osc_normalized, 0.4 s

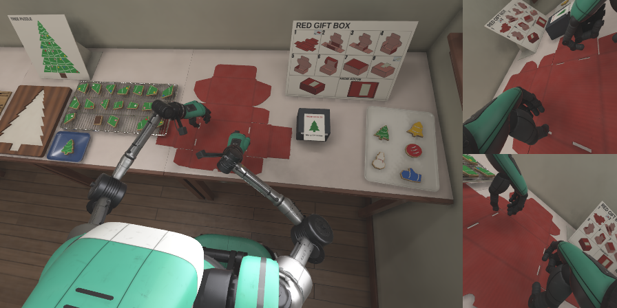R 521 -72 861, 6 -1 -100, 100 -4 6, 29, tips 16 16 107, 16 78 108, 6 44 74, -10 40 67, -21 39 60. L 636 93 853, 3 3 -100, -64 77 1, 24, tips 15 -27 124, 21 -66 125, 4 -67 125, -12 -67 122, -28 -69 109. Base. Camera 149 -210 1764, 36 16 -92, 13 -98 -12

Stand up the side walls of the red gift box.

[0.278, -0.265, 0.011, 0.002, 0.076, 0.001, 0.40, 0.000, 0.000, 0.000, 0.000, 0.000, 0.000, 0.000, 0.000, 0.000, 0.000, 0.000, 0.000, 0.000, 0.000, 0.000, 0.099, 0.253, 0.023, 0.031, -0.038, 0.382, 0.49, 0.000, 0.000, 0.000, 0.000, 0.000, 0.000, 0.000, 0.000, 0.000, 0.000, 0.000, 0.000, 0.000, 0.000, 0.000, 0.000, 0.000, 0.000]
